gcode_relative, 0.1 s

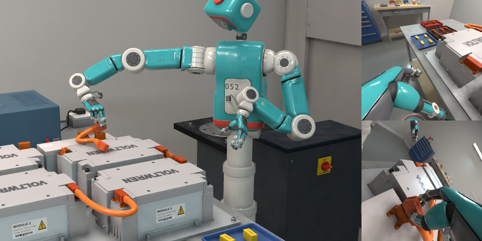R 219 -449 1028, 10 14 -98, 56 81 18, 15, tips 10 18 82, 16 44 83, 4 43 83, -7 29 37, -14 27 34. L 242 -7 1020, 34 -66 -67, -70 -66 29, 63, tips 10 8 81, 14 -69 82, 3 -70 83, -8 -70 80, -19 -69 68. Camera 2035 299 1588, -93 -24 -27, -25 97 0

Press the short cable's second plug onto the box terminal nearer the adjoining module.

T1 G91 G1 X-0.4 Y-0.3 Z-0.7 A-0.2 B-0.9 C0.5 S0.0
T1 M100 (thumb) 0.2 2.8 -0.6
T1 M100 (index) 0.0 -2.0 -1.0
T1 M100 (middle) 0.1 -1.9 -1.0
